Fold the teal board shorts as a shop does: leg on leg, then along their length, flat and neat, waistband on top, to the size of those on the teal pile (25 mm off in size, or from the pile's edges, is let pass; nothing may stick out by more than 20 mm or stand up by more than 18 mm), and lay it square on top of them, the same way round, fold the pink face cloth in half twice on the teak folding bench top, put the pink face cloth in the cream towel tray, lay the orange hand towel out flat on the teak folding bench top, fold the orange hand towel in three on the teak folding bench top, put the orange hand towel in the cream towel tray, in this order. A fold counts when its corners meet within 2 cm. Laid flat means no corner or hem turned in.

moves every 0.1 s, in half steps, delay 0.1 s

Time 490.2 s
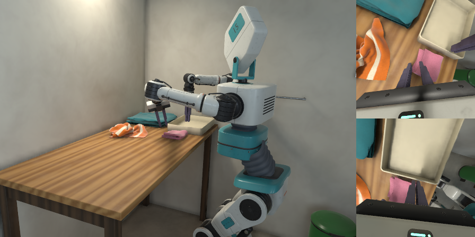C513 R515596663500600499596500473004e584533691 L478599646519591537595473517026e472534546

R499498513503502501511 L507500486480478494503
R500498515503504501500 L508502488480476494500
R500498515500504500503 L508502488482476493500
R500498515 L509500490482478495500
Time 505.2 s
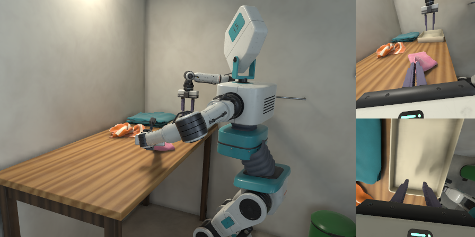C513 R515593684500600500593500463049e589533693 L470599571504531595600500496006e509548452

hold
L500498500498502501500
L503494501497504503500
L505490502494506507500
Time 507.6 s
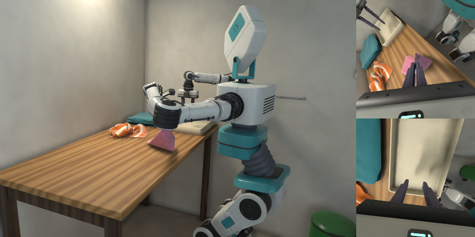C513 R515593684500600500593500463049e589533693 L484584579522578558554540426006e489543467

L516494506491524515500
L516494506492524517500e478482529
L517494508492524517500e479478531
L517496508491524515500
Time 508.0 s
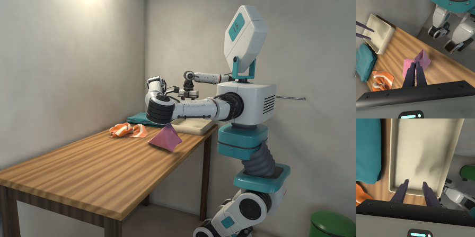C513 R515593684500600500593500463049e589533693 L488582580522585549534540415006e483540473

L514496507493524514500
L512496508494526516500
L515498509492526517500
L515498509491524515500
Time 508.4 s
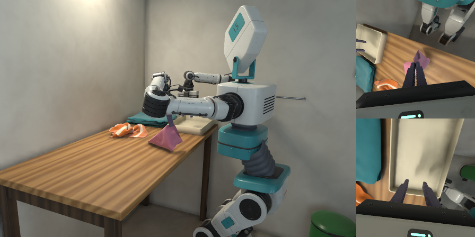C513 R515593684500600500593500463049e589533693 L491581582520590539512538408006e478537481

L515498509491524515500
L513500510493524514500
L511502510493526514500
L513502510492526512500
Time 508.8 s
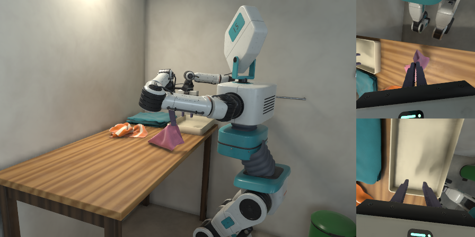C513 R515593684500600500593500463049e589533693 L494581584516594530490532406006e474533490

L513500510493526509500
L511500510492528508500
L511500510492528508500
L513502510493528509500e493482540
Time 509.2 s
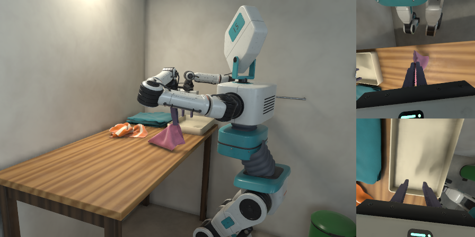C513 R515593684500600500593500463049e589533693 L497582586515597521468525409006e471531499

L513502510493528509500
L511500510493528509500
L509500511493526509500
L509500511493526509500
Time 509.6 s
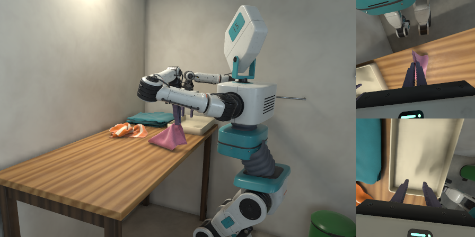C513 R515593684500600500593500463049e589533693 L500582589511599513447517417006e470527508

L509502511493526509500
L508502509494522507500
L508500508496518506500
L505500507497512503500
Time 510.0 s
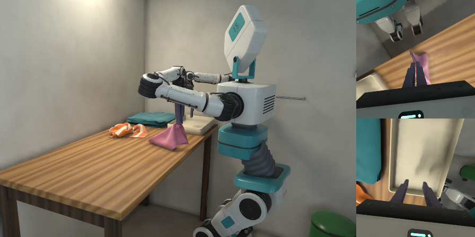C513 R515593684500600500593500463049e589533693 L501582591507600506432509427006e470525517

L502500504497508503500
hold
hold
hold
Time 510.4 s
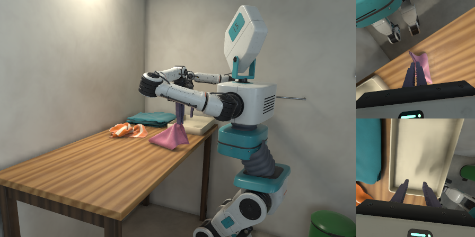C513 R515593684500600500593500463049e589533693 L502582592505600504428506430006e470525520

L499502498502500499500
L498504496503500497500
L497508493505502496500
L494512492504502494500
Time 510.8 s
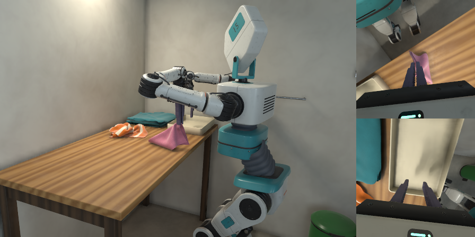C513 R515593684500600500593500463049e589533693 L502583591506600506428509431006e469525518

L493514488506502493500
L491518484509504492500
L490518482510504489500
L490520482509504490500
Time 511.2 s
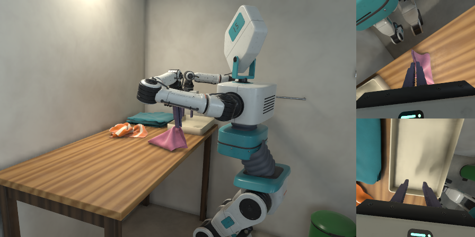C513 R515593684500600500593500463049e589533693 L500586588512599512427517433006e469530511

L492520482509504490500
L492520482509504490500
L492520482509502490500
L493520484509502490500
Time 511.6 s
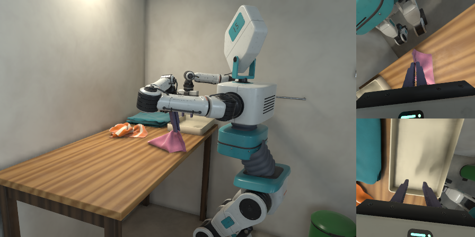C513 R515593684500600500593500463049e589533693 L498591584521596518427527437006e470536500

L494520481509502490500
L494520481508502492500
L494520481508502492500
L492520482507502491500
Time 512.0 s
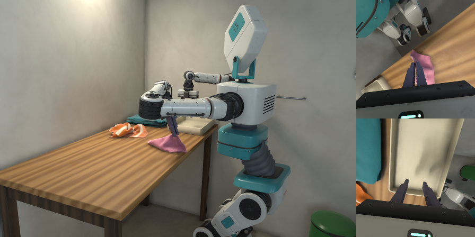C513 R515593684500600500593500463049e589533693 L496595580528593524429537440006e473541490

L492520482507500491500
L495520483509500490500
L496522480509502490500
L494522481508502492500
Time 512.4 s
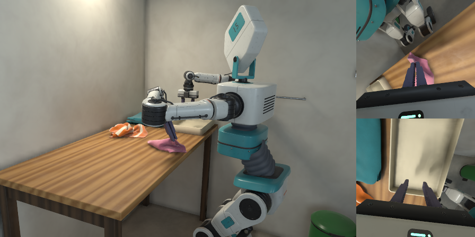C513 R515593684500600500593500463049e589533693 L495600576535589529432546443006e477545482

L494520481508502492500
L492520482505502491500
L492520482505500491500
L495522483506500493500
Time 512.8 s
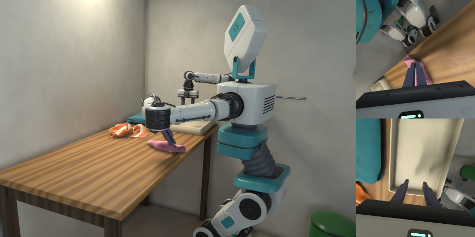C513 R515593684500600500593500463049e589533693 L494604572541585533434552447006e481547476

L494522481506500493500
L494520481506502493500
L494520481506502493500
L495520483506500493500
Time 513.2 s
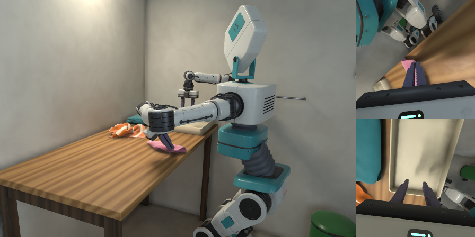C513 R515593684500600500593500463049e589533693 L492609567546581537437559450006e484549472

L495518485506500493500
L495514489504502494500
L497510493
L500506496501500497500
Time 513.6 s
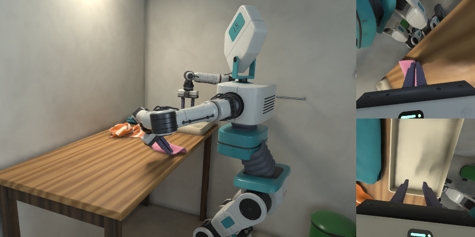C513 R515593684500600500593500463049e589533693 L491613564551577539439564453006e486550469

hold
L499500498
hold
hold
L503496503500500500510
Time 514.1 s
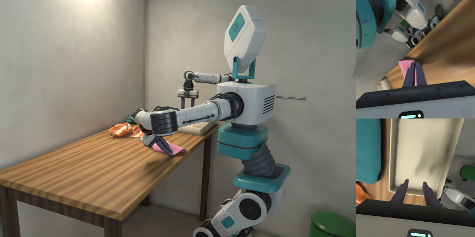C513 R515593684500600500593500463049e589533693 L491613564551576540440565453006e486550469

L507494506500500500520
L507492506
L506494504
L503496503
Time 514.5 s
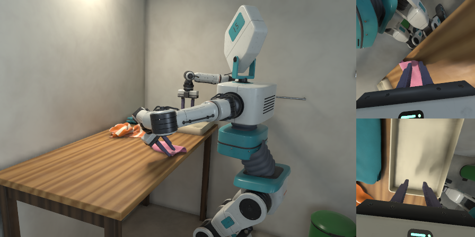C513 R515593684500600500593500463049e589533693 L492612565551576540440565453026e486550469

L500498500
L491496493
L483494486
L479488483
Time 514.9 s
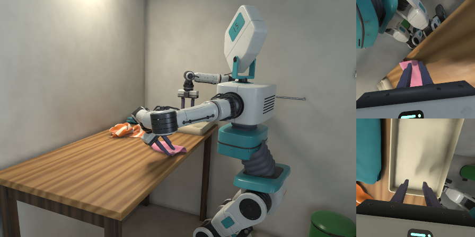C513 R515593684500600500593500463049e589533693 L492611564551576540440565453026e486549469

L480482485
L484474489
L486468493499498503503
L483466501494488507500
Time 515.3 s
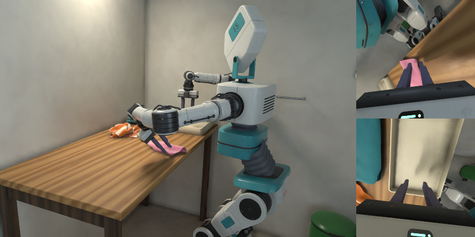C513 R515593684500600500593500463049e589533693 L487606561551576540440565453026e487548468

L478468505490478511504
L474470509488474512500
L472470510488474512508
L473476508488476512500
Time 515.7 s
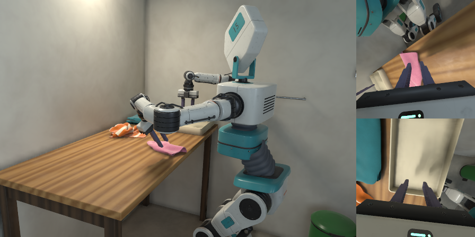C513 R515593684500600500593500463049e589533693 L482599562537583541444555438034e489547467

L475482507487476510503
L475484507488476507500
L475484507488476507503
L475484507486476508500
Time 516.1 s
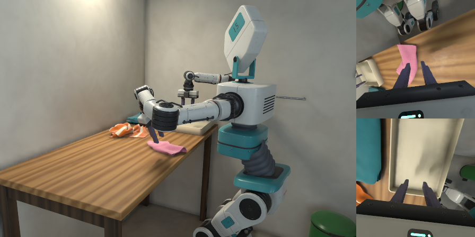C513 R515593684500600500593500463049e589533693 L476595564524589538454545424040e487545468

L477486508488478507500
L485490505493488505500
hold
hold
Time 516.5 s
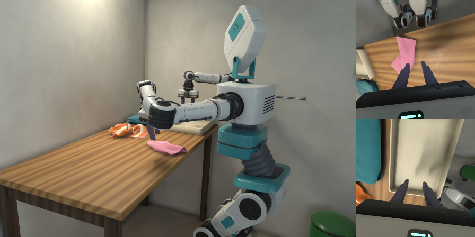C513 R515593684500600500593500463049e589533693 L472592565515593534462537415040e484544471

hold
R501500493 L502500504
R500500485500500500496 L501502508498502501503
R500500474499498503500 L499502513497506503500
R499500463496496502491 L498502520497510503505
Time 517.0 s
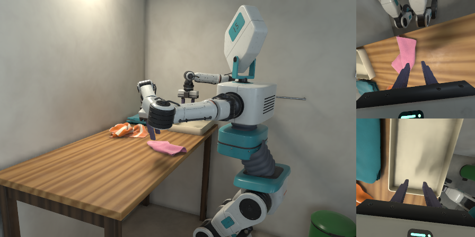C513 R515593682500600500593500463049e589533693 L472592566515593533461537415040e483544472

R500500450496496502500 L499502527496514506500
R498500440496494502495 L498504531494516507503
R501500436495494502500 L497504534494516507500
R500502435495494502494 L497506534495516509503e477492543
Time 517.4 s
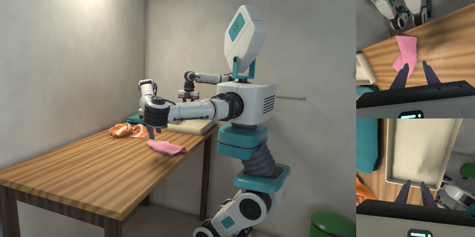C513 R514593671498600498594501466035e588533692 L472593571514595529452532419048e478544480

R499502433495494502500 L497506534495516509500e478490545
R497500434495494502495 L498504531494516507500
R498500435495494502500 L498506531494516507500
R497502434495494502494 L498508531495516509505
